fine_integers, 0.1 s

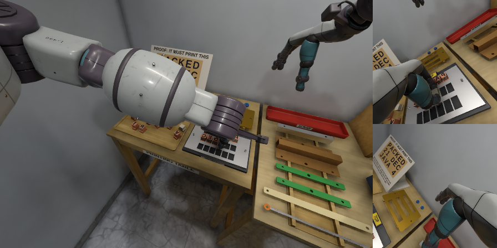R 685 -369 257, 0 0 -100, 100 0 0, 119, tips 21 -14 152, 30 130 154, 6 130 154. L 578 -160 43, 1 1 -100, -93 38 -1, 4, tips 22 -41 153, 24 -75 154, 9 -55 79. Base. Head -3 46. Camera 244 -4 489, 70 -3 -72, -5 -100 0
68483,-36901,25700,22212,22210,7,11900,2128,-1353,15192,2995,12960,15360,574,13023,15450,57780,-15969,4336,-17469,25935,-48,415,2197,-4057,15310,2381,-7486,15438,899,-5539,7877,0,0,0,-496,7999

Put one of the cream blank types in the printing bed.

68458,-36894,25726,22211,22210,6,11900,2126,-1344,15195,2996,12954,15362,572,13017,15452,57774,-15894,4310,-17468,25935,-53,0,2197,-4157,15259,2380,-7388,15389,895,-5545,7873,-3,7,2,-498,7999
